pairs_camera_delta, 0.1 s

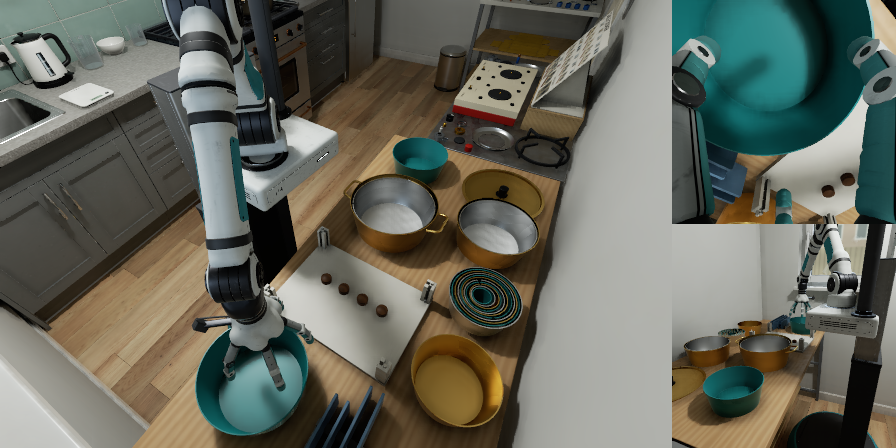R -143 250 700, 4 67 74, 73 -53 43, 158, tips 0 -87 147, 83 -27 146, 51 71 147, -51 70 147, -83 -27 146. Base. Camera 835, -3 -67 -74

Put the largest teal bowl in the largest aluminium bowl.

position x=-31 y=+28 z=-7 rotation rx=-0.4 ry=-0.3 rz=+0.3 grip=-1 thumb thumb_x=+0 thumb_y=+0 thumb_z=+0 index index_x=+0 index_y=+0 index_z=+0 middle middle_x=+0 middle_y=+0 middle_z=+0 ring ring_x=+0 ring_y=+0 ring_z=+0 little little_x=+0 little_y=+0 little_z=+0 | base forward=+0 left=+0 turn_left=+0.0
